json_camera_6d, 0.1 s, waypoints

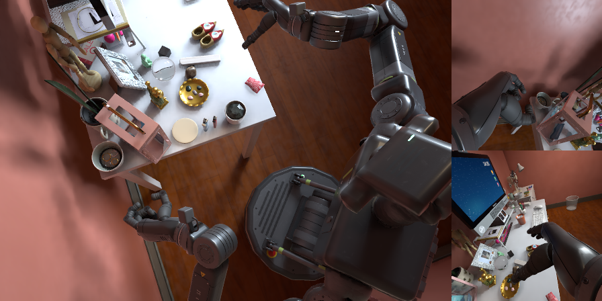R 43 -323 811, -80 22 55, -15 -97 17, 96, tips 15 -12 123, 21 106 124, 4 106 125, -13 107 122, -28 104 102. L -193 115 761, -39 -60 70, 88 -46 10, 16, tips 17 -25 106, 17 -68 107, 7 -44 74, -10 -40 66, -21 -39 60. Camera 1005, 0 -21 -98
{"right": {"position": [0.043, -0.323, 0.811], "rotation": [-0.575, -0.052, -0.817, -0.152, -0.974, 0.169], "gripper": 0.096, "thumb": [0.015, -0.012, 0.123], "index": [0.021, 0.106, 0.124], "middle": [0.004, 0.106, 0.125], "ring": [-0.013, 0.107, 0.122], "little": [-0.028, 0.104, 0.102]}, "left": {"position": [-0.193, 0.115, 0.761], "rotation": [-0.259, -0.658, -0.707, 0.883, -0.459, 0.103], "gripper": 0.016, "thumb": [0.017, -0.025, 0.106], "index": [0.017, -0.068, 0.107], "middle": [0.007, -0.044, 0.074], "ring": [-0.010, -0.040, 0.066], "little": [-0.021, -0.039, 0.060]}}

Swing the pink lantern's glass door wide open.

{"right": {"position": [0.043, -0.322, 0.810], "rotation": [-0.573, -0.051, -0.818, -0.153, -0.974, 0.168], "gripper": 0.096, "thumb": [0.015, -0.012, 0.123], "index": [0.021, 0.106, 0.124], "middle": [0.004, 0.106, 0.125], "ring": [-0.013, 0.107, 0.122], "little": [-0.028, 0.104, 0.102]}, "left": {"position": [-0.183, 0.082, 0.799], "rotation": [-0.267, -0.650, -0.711, 0.873, -0.476, 0.107], "gripper": 0.016, "thumb": [0.017, -0.026, 0.106], "index": [0.017, -0.066, 0.108], "middle": [0.006, -0.044, 0.075], "ring": [-0.010, -0.040, 0.065], "little": [-0.022, -0.039, 0.059]}}
